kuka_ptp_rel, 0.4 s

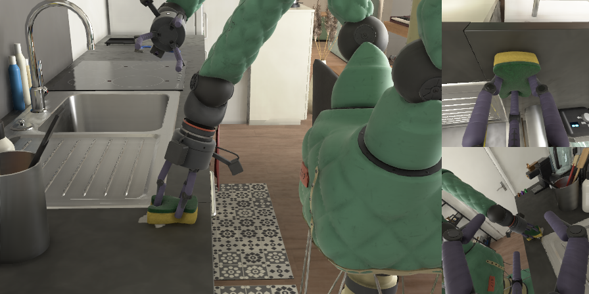R joints 13 20 18 98 61 78 43, 486 -73 297, 1 99 -16, 100 -1 2, 102. L joints -7 -1 66 88 -71 28 97, 465 138 26, 32 9 -94, -46 89 -7, 45. Torso joints 254. Camera 405 991 472, -4 -93 -36, -100 4 1

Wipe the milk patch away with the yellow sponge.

R: PTP_REL {A1 -0.05, A2 0.25, A3 -0.04, A4 -0.25, A5 0.00, A6 0.03, A7 0.11}
L: PTP_REL {A1 2.66, A2 8.54, A3 -6.70, A4 -5.32, A5 4.80, A6 0.14, A7 -8.02}
L: GRIP(42.0)
